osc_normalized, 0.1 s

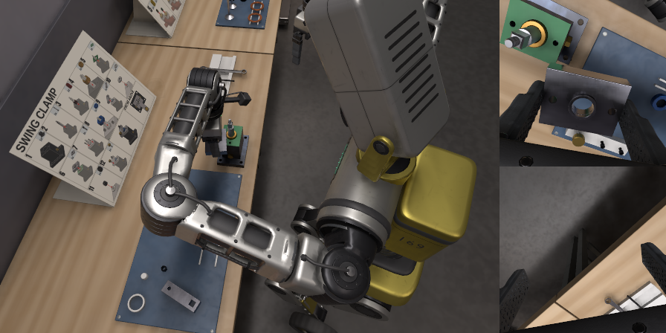R 309 -360 234, 0 0 -100, 25 97 0, 110. L 428 -17 158, 0 0 -100, -49 87 0, 72. Base. Camera 108 393 898, 24 -44 -87, -90 -44 -2

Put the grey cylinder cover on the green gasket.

[0.000, 0.000, 0.000, 0.000, 0.000, 0.000, -1.00, 0.002, -0.127, 0.062, 0.003, 0.003, -0.083, -0.12, 0.000, 0.000, 0.000]
